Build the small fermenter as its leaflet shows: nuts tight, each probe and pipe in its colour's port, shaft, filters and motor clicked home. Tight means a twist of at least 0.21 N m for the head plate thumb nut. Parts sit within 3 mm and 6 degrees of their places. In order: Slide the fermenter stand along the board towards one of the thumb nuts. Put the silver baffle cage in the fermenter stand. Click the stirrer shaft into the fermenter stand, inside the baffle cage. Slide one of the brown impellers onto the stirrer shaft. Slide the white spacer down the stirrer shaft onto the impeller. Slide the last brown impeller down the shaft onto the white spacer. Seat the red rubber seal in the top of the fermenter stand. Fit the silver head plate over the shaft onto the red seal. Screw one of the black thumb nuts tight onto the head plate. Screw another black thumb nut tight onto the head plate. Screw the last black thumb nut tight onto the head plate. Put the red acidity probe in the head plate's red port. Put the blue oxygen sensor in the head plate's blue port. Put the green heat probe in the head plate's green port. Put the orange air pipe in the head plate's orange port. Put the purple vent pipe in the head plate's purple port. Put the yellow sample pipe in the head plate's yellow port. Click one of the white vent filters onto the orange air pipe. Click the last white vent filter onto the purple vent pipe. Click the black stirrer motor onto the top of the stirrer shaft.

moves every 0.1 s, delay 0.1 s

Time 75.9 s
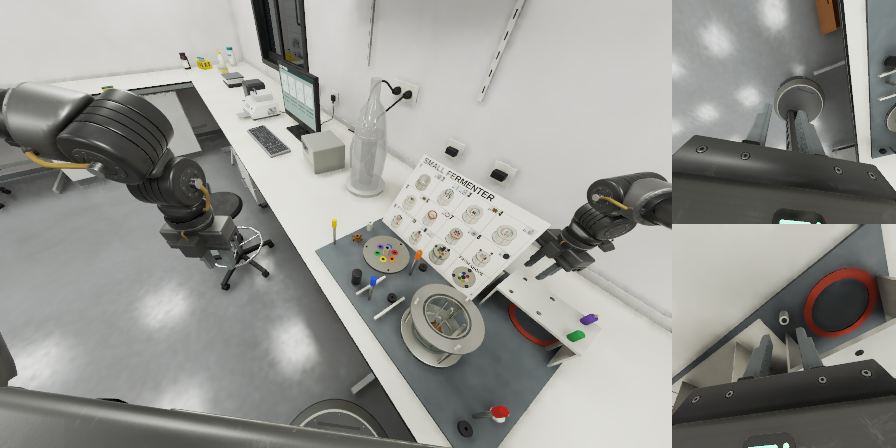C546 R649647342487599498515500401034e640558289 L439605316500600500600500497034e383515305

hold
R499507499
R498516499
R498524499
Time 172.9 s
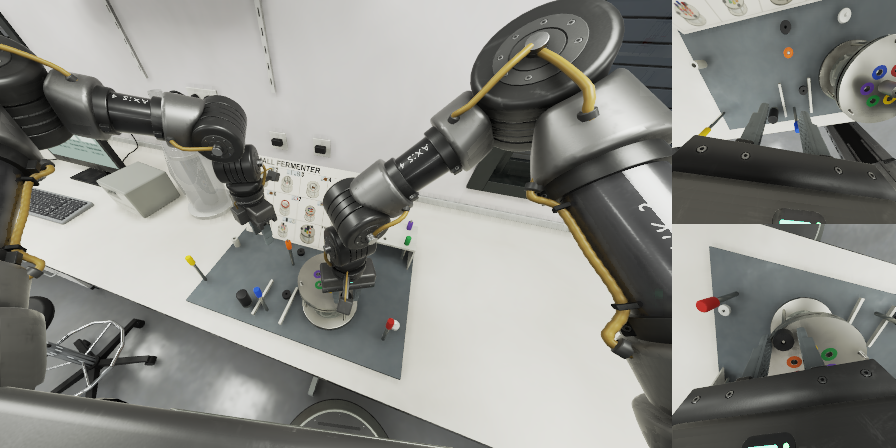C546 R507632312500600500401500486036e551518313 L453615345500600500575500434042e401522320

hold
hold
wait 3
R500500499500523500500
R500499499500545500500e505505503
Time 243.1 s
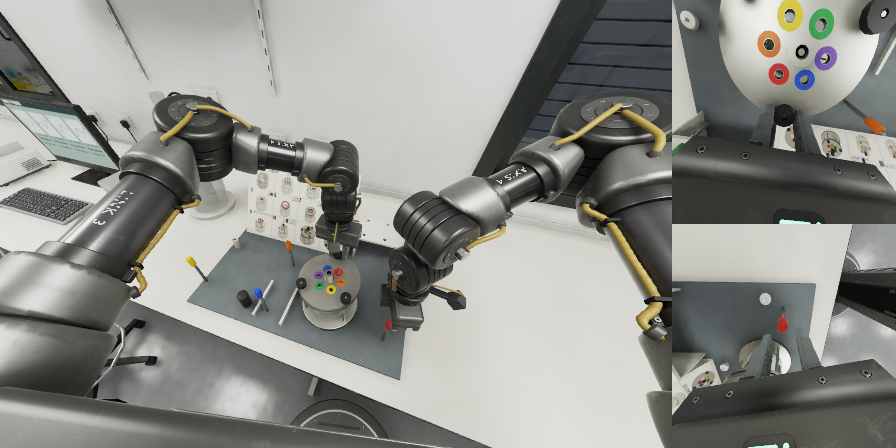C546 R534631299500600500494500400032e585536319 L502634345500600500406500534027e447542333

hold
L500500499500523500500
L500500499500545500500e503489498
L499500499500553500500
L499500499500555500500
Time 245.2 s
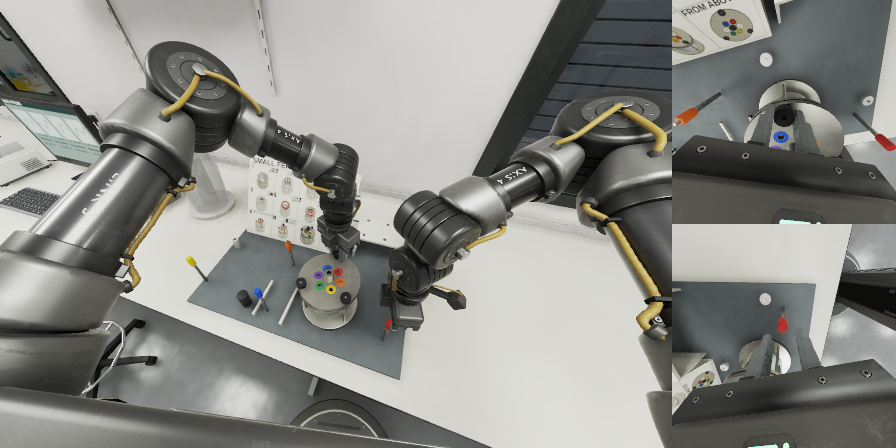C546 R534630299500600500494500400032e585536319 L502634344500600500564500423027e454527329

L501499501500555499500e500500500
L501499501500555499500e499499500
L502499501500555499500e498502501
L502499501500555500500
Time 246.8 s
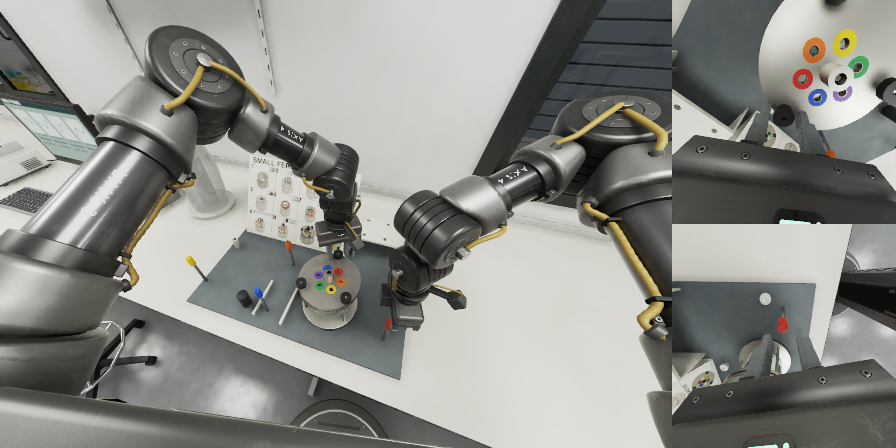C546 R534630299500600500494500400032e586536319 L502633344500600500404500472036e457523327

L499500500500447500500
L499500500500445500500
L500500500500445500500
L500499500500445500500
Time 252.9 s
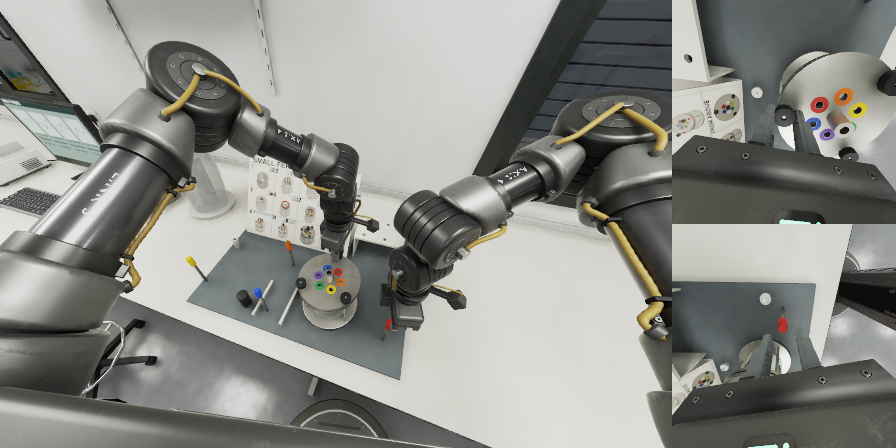C546 R534630299500600500494500400032e585536319 L502633344500600500451500413026e454527328

L500499500500555499500
L500499500500551499515
L500499500500532500510
hold
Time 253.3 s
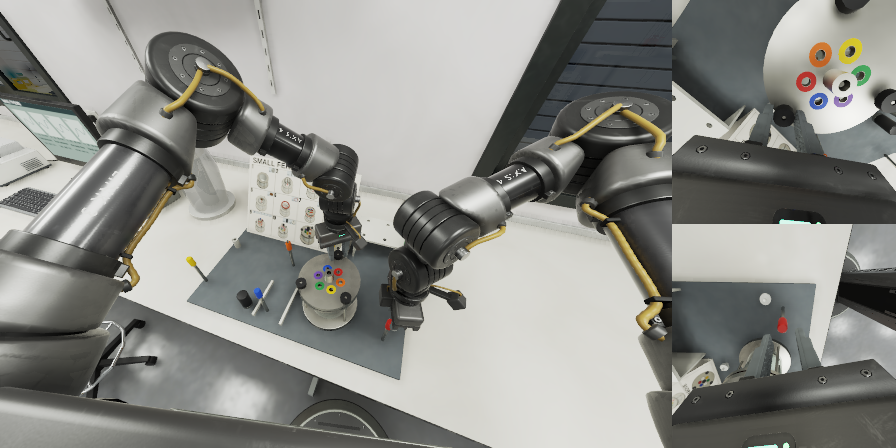C546 R534631299500600500494500400032e585536319 L502634344500600500405500469037e455525327

hold
L499500500500496500500
L499500499500477500500
L500500499500457500500
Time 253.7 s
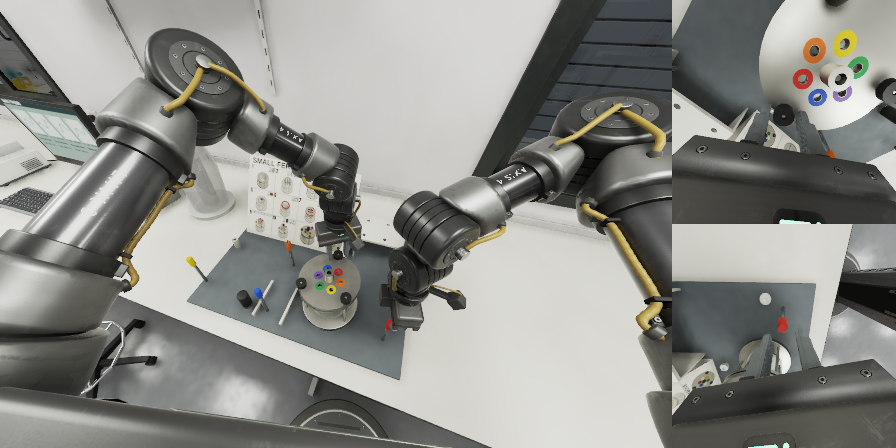C546 R534631299500600500494500400032e585536319 L502633344500600500405500468036e456524327

L500500500500447500500
L500500500500445500500
L500500500500446500500
L501500500500446500500
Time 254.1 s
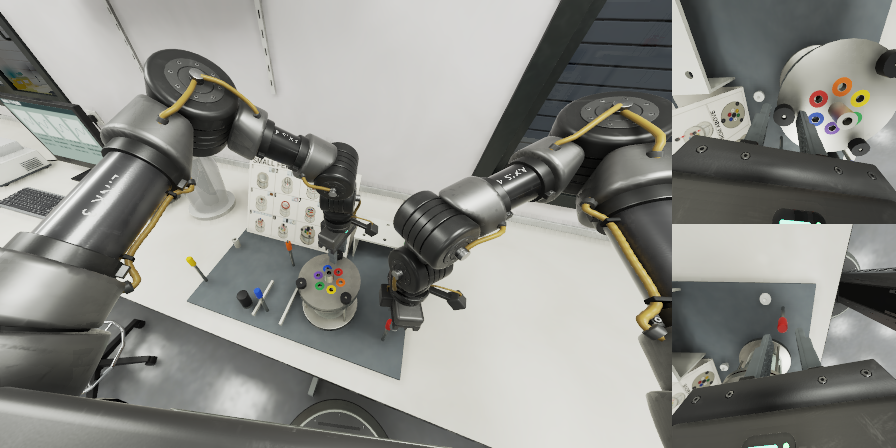C546 R534631299500600500494500400032e585536319 L502633344500600500455500411036e452529329

L501500500500446500500e496510503
L500500500500444500500
L500500500500445500500
L500500500500446500500
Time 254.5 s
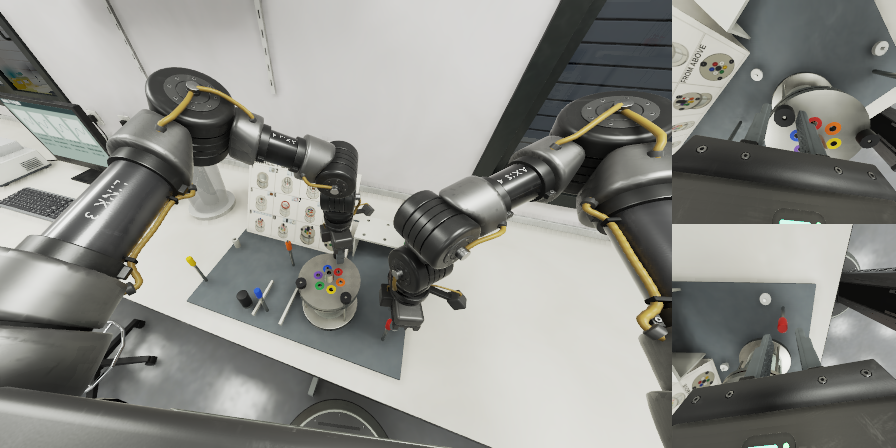C546 R534630299500600500494500400032e585536319 L502633344500600500534500406036e450534331

L500500500500445501500
L500500499500445501500
L500500499500445500500e497510502
L500501500500445500500e500500500
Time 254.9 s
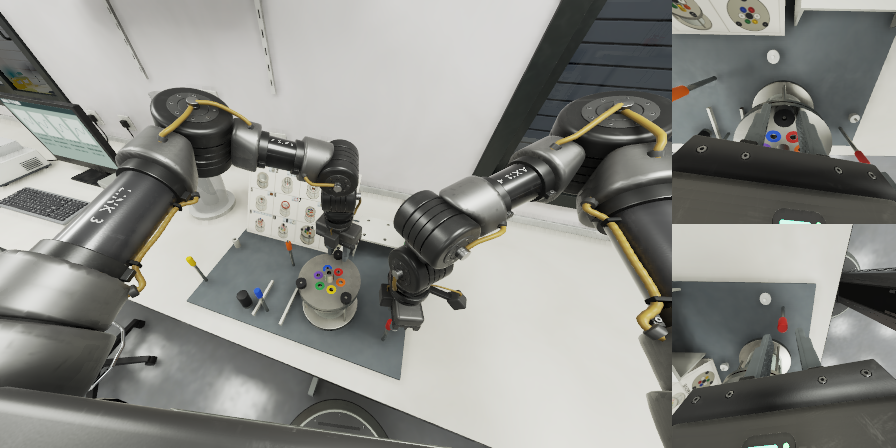C546 R534630299500600500494500400032e585536319 L502633344500600500592500460036e448539332

L500500500500446500500
L500499500500446500500e500500500
L500500500500445500500e501500500
L500500500500445501500e501501500
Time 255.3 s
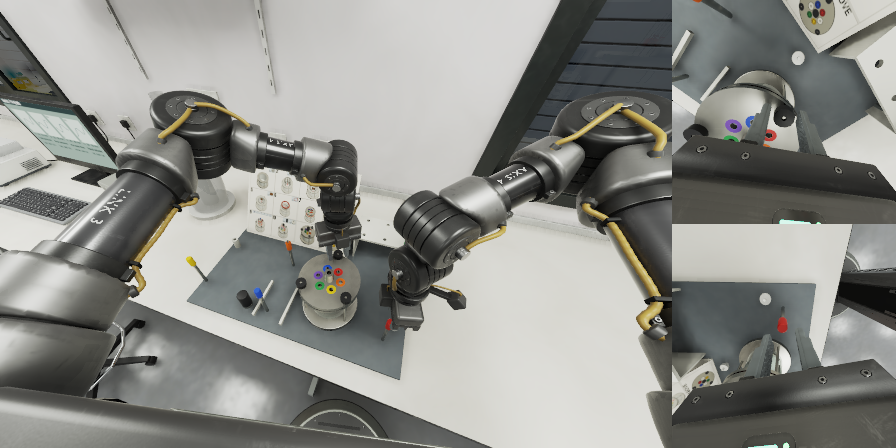C546 R534630299500600500494500400032e585536319 L502633344500600500592500539036e447541332

L500500499500445500500e500501500
L500499500500445500500e499499500
L500499500500446500500e502496499
L500500500500446500500
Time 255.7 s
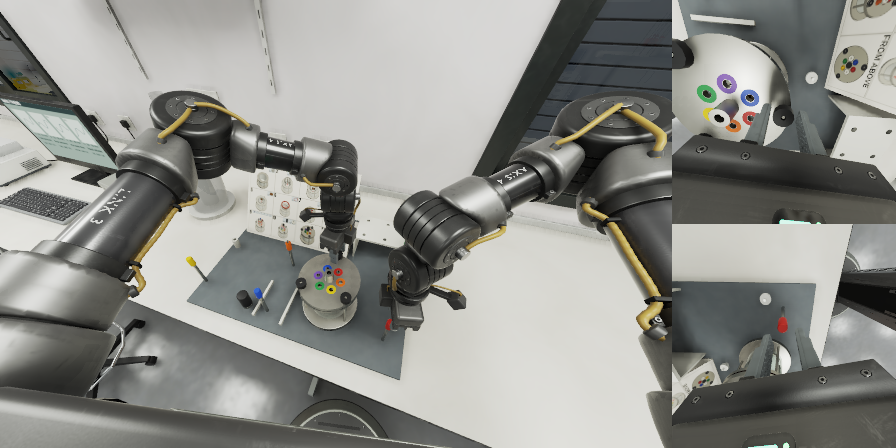C546 R534630299500600500494500400032e585536319 L502633344500600500544500590036e447540332

L500500500500445500500e501500500
L500500500500445500500
L500499500500445500500e500500500
L500500499500445500500e499500500
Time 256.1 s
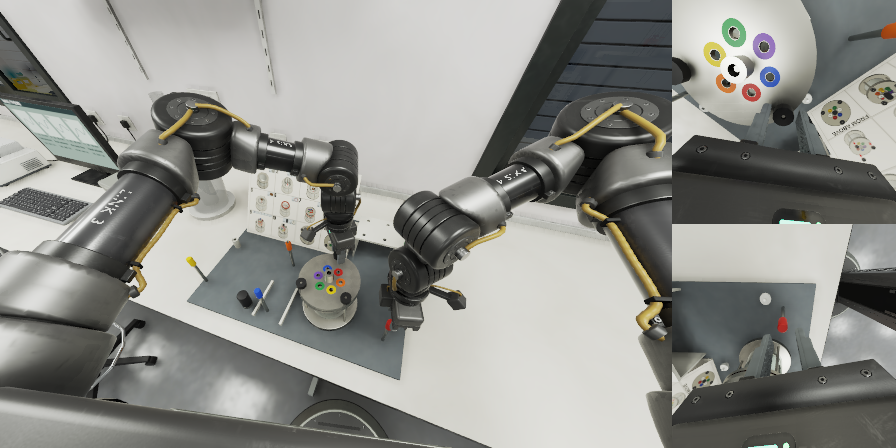C546 R534631299500600500494500400032e585536319 L502633344500600500456500590036e447541332

L500500499500445500500
L500500499500449500500e499507501
L499500500499468500500
hold
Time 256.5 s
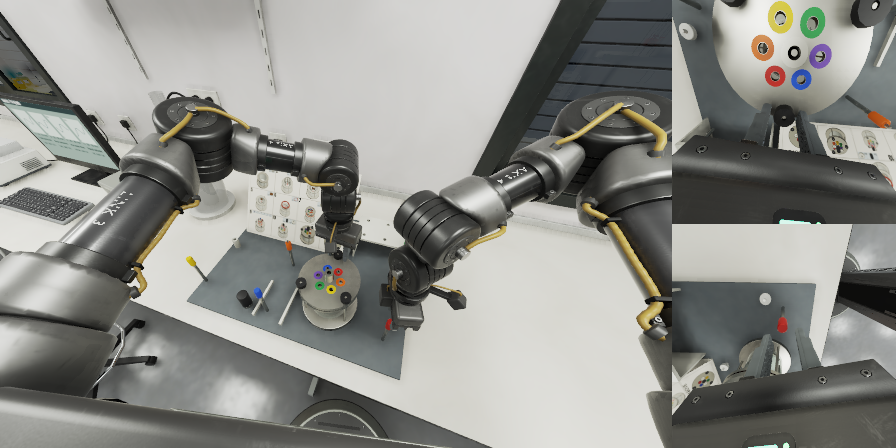C546 R534630299500600500494500400032e585536319 L502633344500600500407500536036e447542333

hold
L500500500500500500464
hold
hold
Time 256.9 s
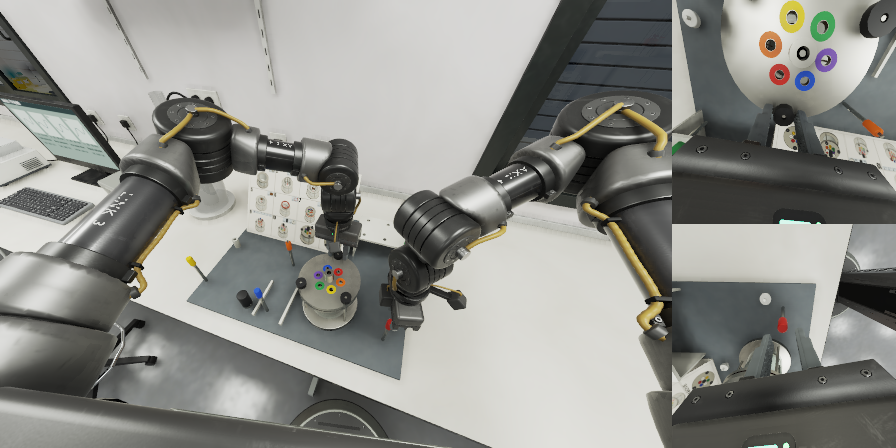C546 R534630299500600500494500400032e585536319 L502633344500600500405500531027e446543333

hold
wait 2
L500500500501523500500
L500500499501546500500
L500500500500554500500e503488498
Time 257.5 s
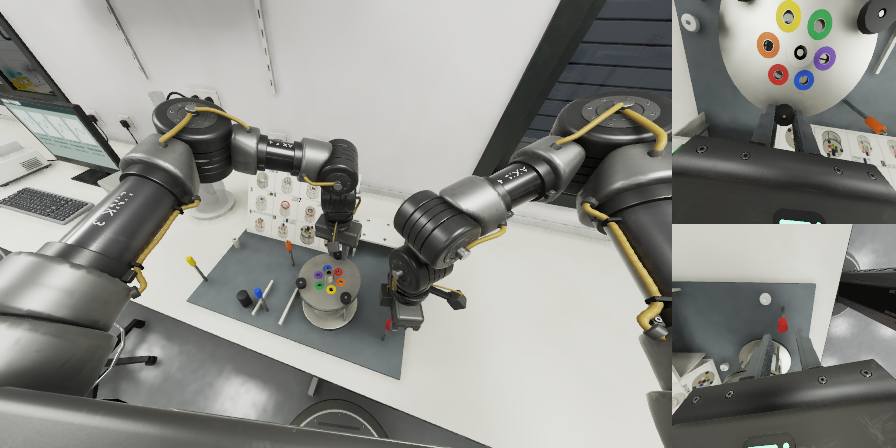C546 R534630299500600500494500400032e585536319 L502633344500600500410500543026e447542333

L499500500500555501500
L499500500500554500500
L499500500500554500500e505487497
L499500500500556500500
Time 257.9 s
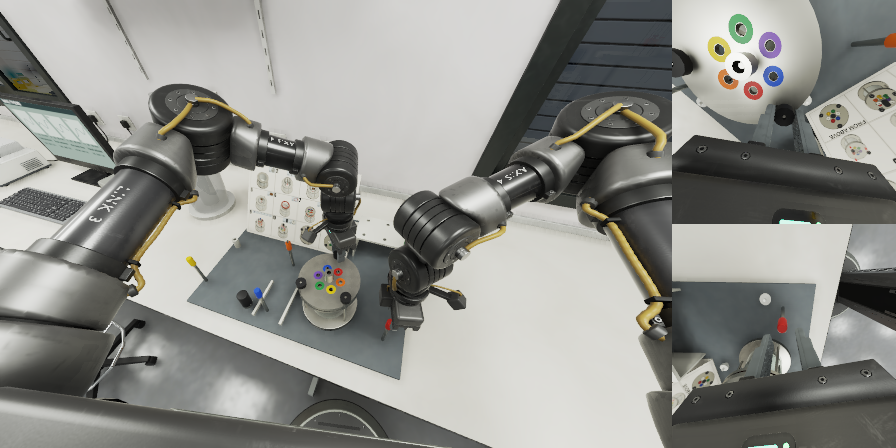C546 R534630299500600500494500400032e585536319 L502633344500600500468500595025e448538332

L499500500501555500500
L499500500501554500500e507487496
L499500501501554500500
L499499501501555500500
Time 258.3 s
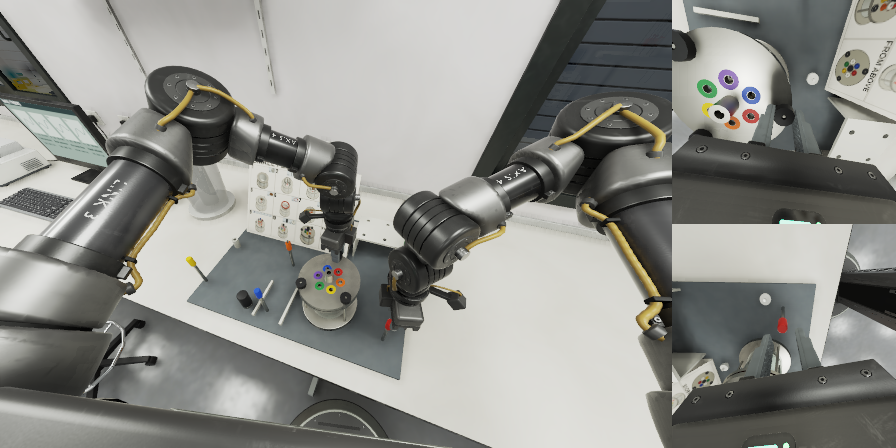C546 R534631299500600500494500400032e585536319 L502633344501600499548500588025e450532330

L499499501501555500500e509485494
L499499501501554500500e506490496
L499499501501555500500
L499499501501555500500e500500500
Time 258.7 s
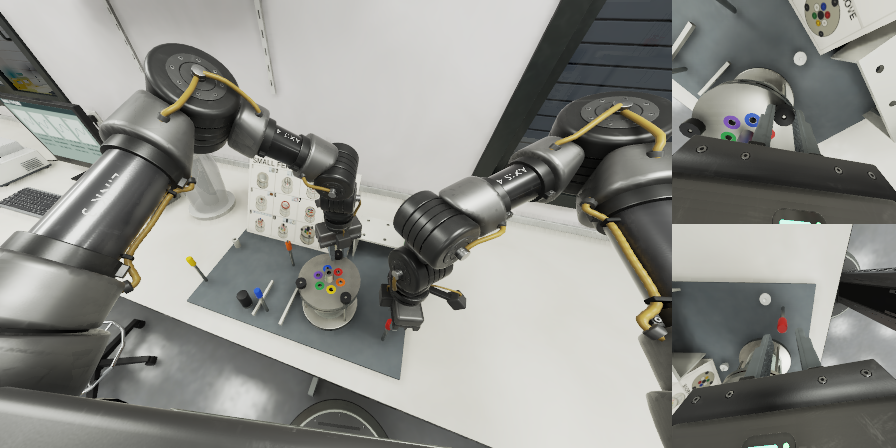C546 R534630299500600500494500400032e585536319 L502633344500600499597500526025e453527329

L500500501500555500500
L500500501500555500500e498502501
L500500501500555499500
L500500501500555499500e499500500
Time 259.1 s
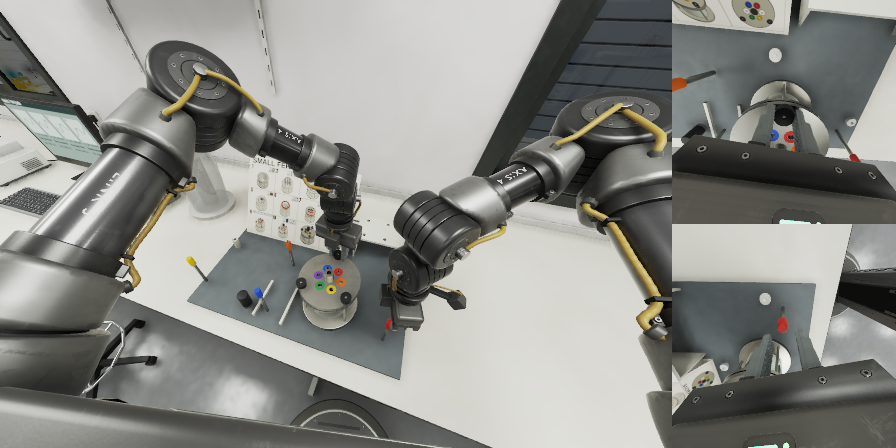C546 R534630299500600500494500400032e585536319 L502633344499600500585500448025e454527329

L500500501500555500500e499500500
L500500501500554500500e498501501
L500499501500555500500
L500499501500555500500e500500500
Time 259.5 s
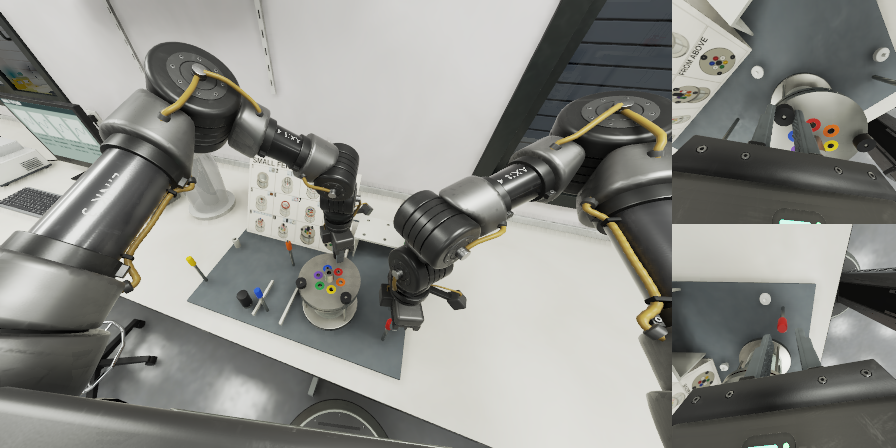C546 R534630299500600500494500400032e585536319 L502634344500600500520500402025e454527329

L501499501500555500500e497503501
L501499501500554500500
L501499501500555500500e501500500
L500499500500555500500
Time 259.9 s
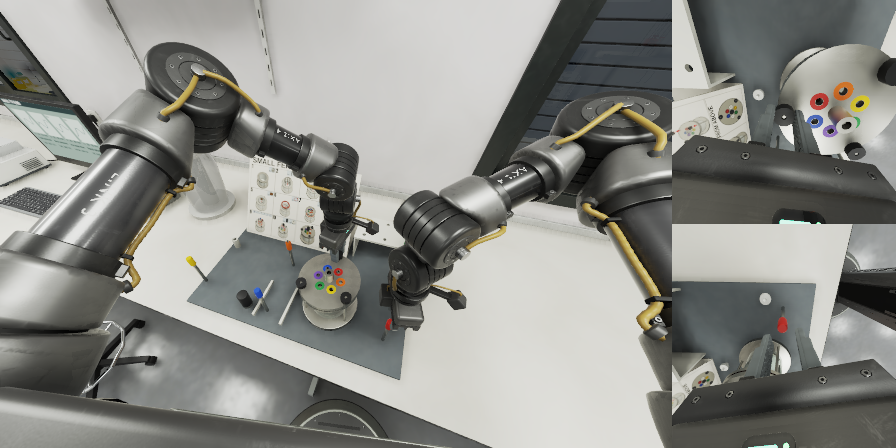C546 R534630299500600500494500400032e586536319 L502633344500600500444500417025e454527328

L500500500500552500515
L500500500500533500511
hold
hold
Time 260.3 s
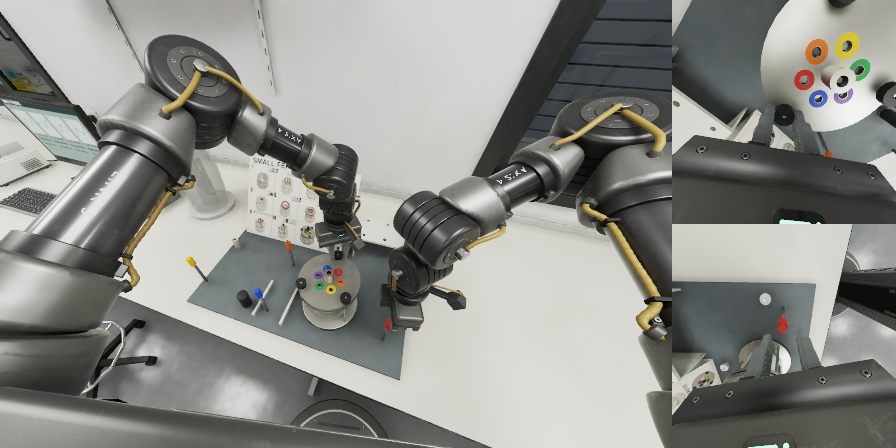C546 R534631299500600500494500400032e585536319 L502634345500600500404500472025e455525328

L500499500500496500500
L500499500500477500500
L500500500500457500500
L500501499500448500500
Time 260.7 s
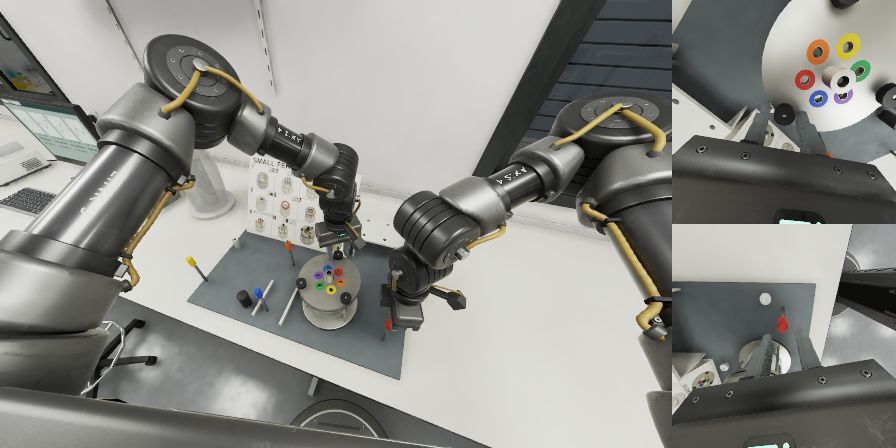C546 R534631299500600500494500400032e585536319 L502633344500600500408500460036e454526328

L500500499500446500500
L500500500500445500500
L500500500500445500500
L500500500500445500500
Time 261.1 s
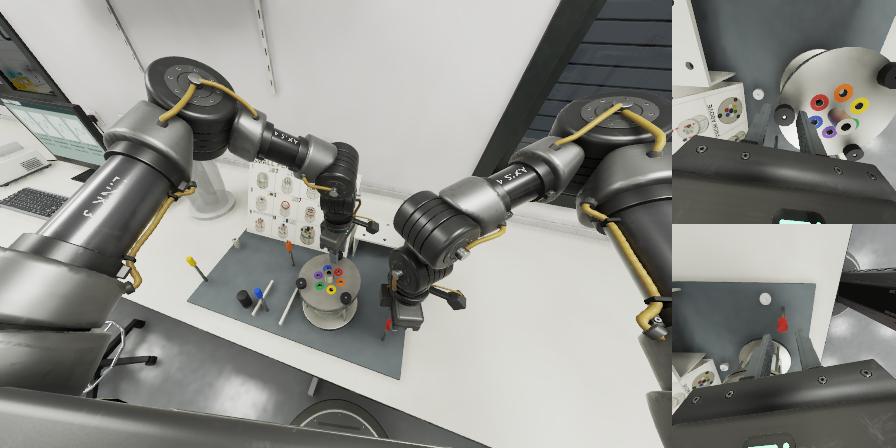C546 R534631299500600500494500400032e585536319 L502633344500600500464500407036e451531330

L500500500500445500500
L500500499500445500500
L500500500500446500500
L499500500500446500500
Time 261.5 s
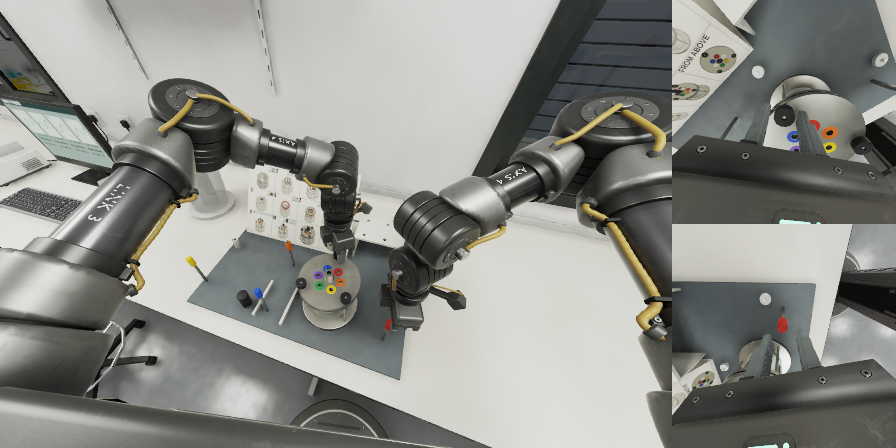C546 R534631299500600500494500400032e585536319 L502633344500600500543500410036e448537332

L499501500500445500500e498507501
L500500500500445500500e501501500
L501499499500445500500e500499500
L500499499500445500500e500498500
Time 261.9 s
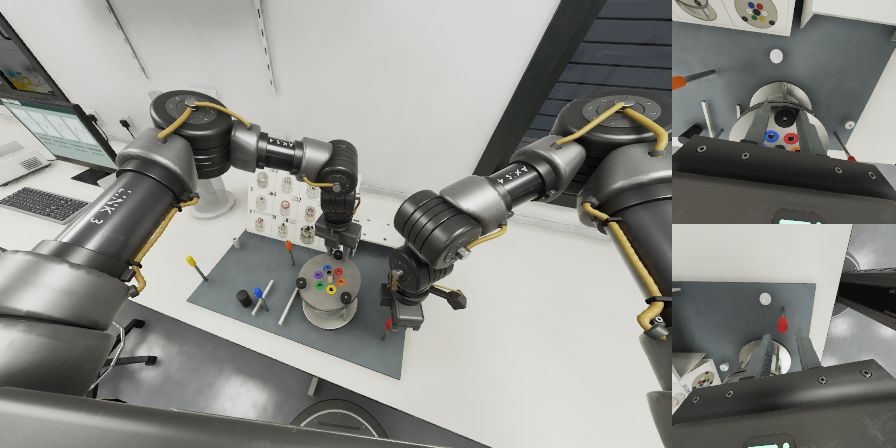C546 R534630299500600500494500400032e586536319 L502633344500600500595500469036e447540332

L500501499500445500500
L500500500500445500500e500500500
L500500500500445500500e503497499
L500500500500445500500e503497499
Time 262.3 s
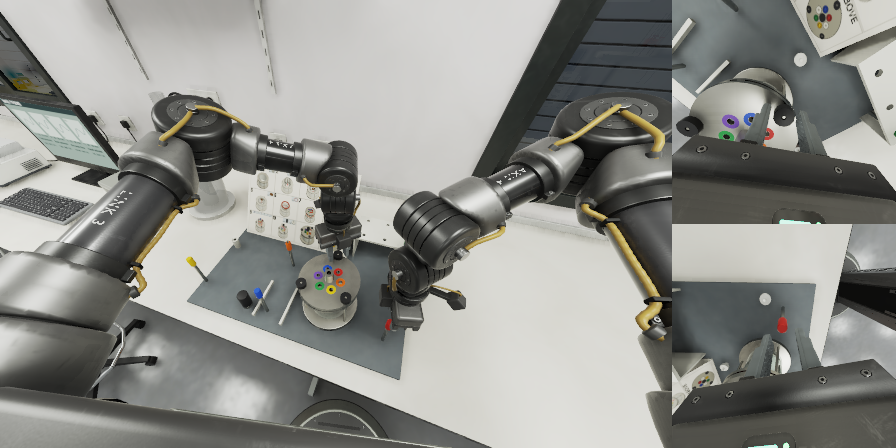C546 R534631299500600500494500400032e585536319 L502634344500600500588500548036e447541333

L501500500500446500500e501501500
L500499500500446500500e500500500
L500499500500445500500e500499500
L500500500500445500500e500500500
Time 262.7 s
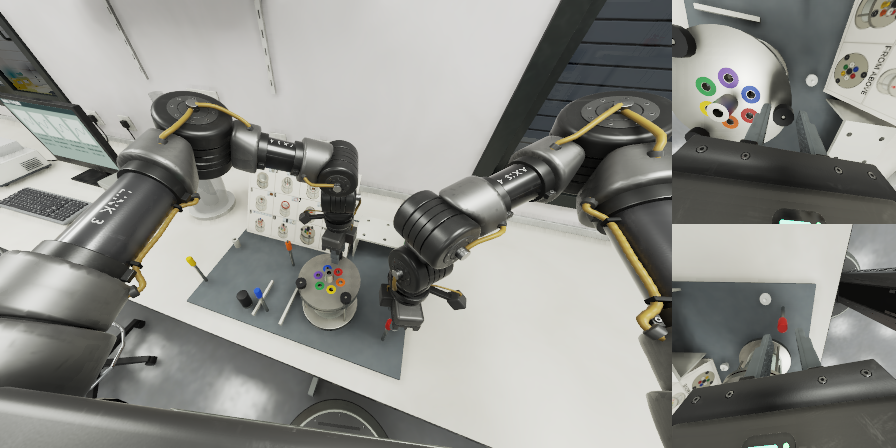C546 R534630299500600500494500400032e585536319 L502633344500600500526500597036e447540332

L500500500500446500500e500500500
L499500499499445500500e497503501
L499499499500445500500e499499500
L500500500500445500500e499500500
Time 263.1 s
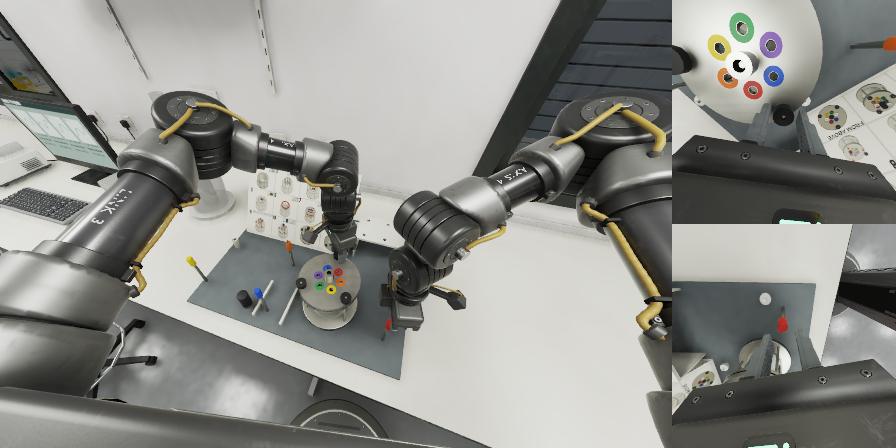C546 R534631299500600500494500400032e585536319 L502633344500600500457500590036e447541332

L500500500500450500500
L500500500500468500500
L500500499500488500500
hold
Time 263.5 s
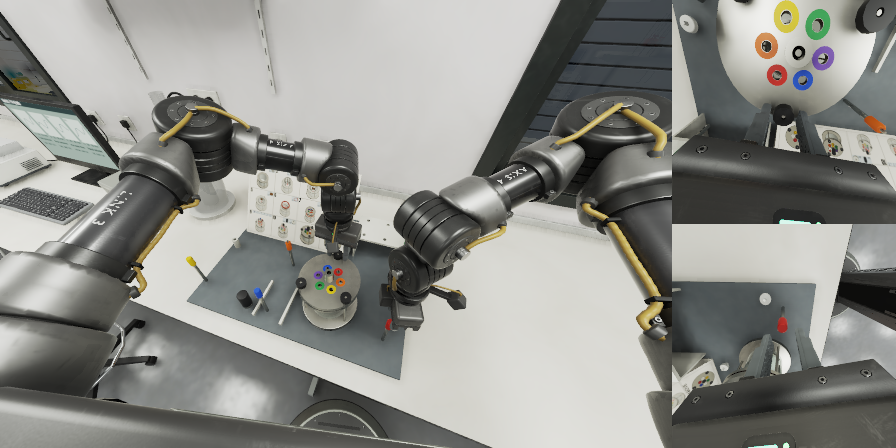C546 R534630299500600500494500400032e585536319 L502633344500600500406500533036e447542333

L500500500500500500464
hold
hold
hold
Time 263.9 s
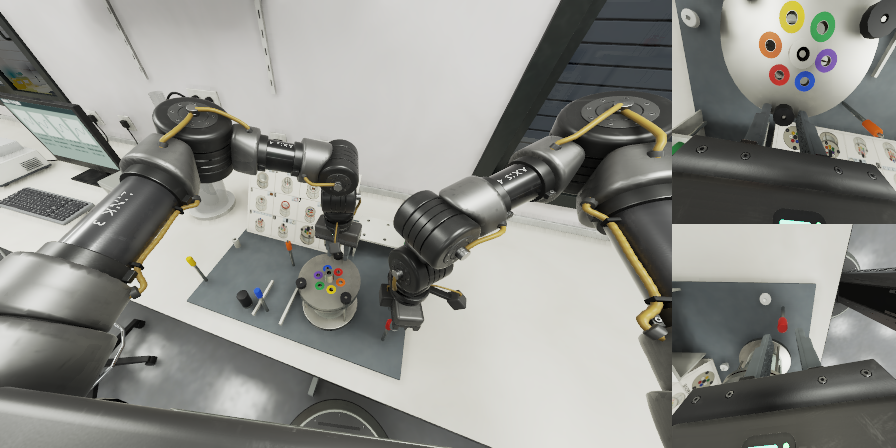C546 R534630299500600500494500400032e585536319 L502633344500600500405500531030e447543333

hold
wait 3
R500509501 L499500500500523500500
R500518501 L500500500500545500500e503488498
R500520501 L499500500500554500500
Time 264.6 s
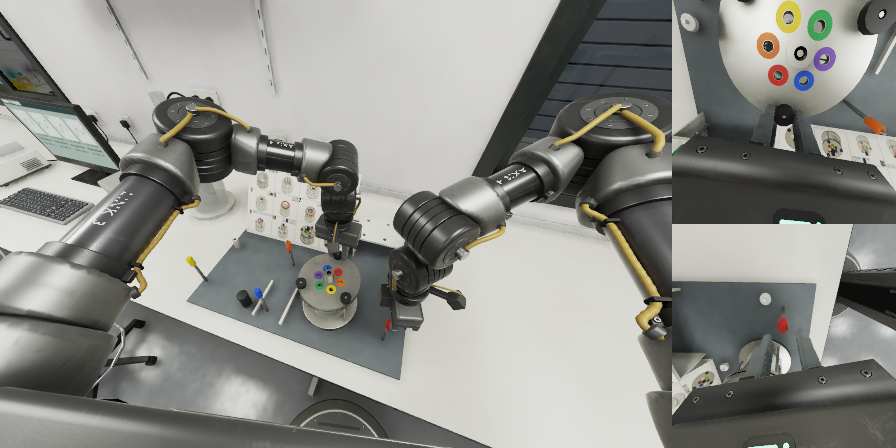C546 R534632300500600500494500400032e585537319 L502633344500600500410500543026e447542333

R500517501 L499500500500555500500
R500515500 L499500500500556500500e504487497
R500513500500500500468 L499499500500555500500
R500508500 L499499500500554500500
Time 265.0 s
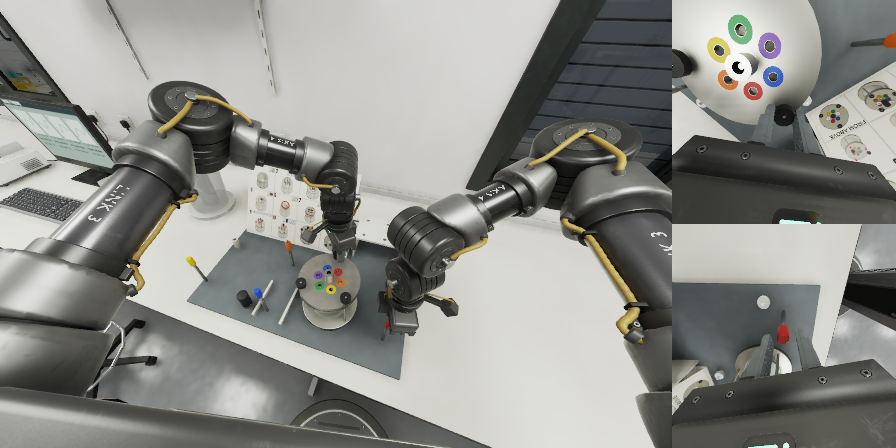C546 R534640300500600500494500400032e585545320 L502633344500600500469500595026e448536332

L499499501500555500500e506486496
L499499501500555500500
L499499501500555500500
L499499501500555500500e509487495
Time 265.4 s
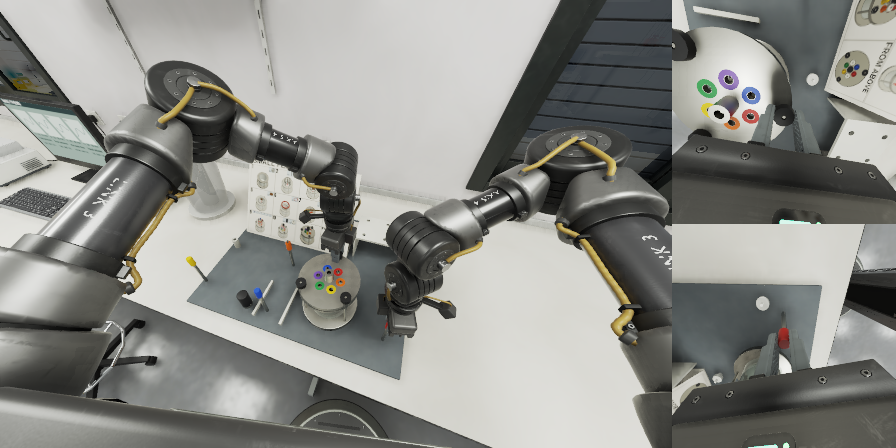C546 R534642300500600500494500400015e585547321 L502633344500600500547500588026e451531330

L499499501500554500500
L499499501501554500500e503495498
R500498500 L500499501501555500500
R499488501 L500499501501555500500e502498499
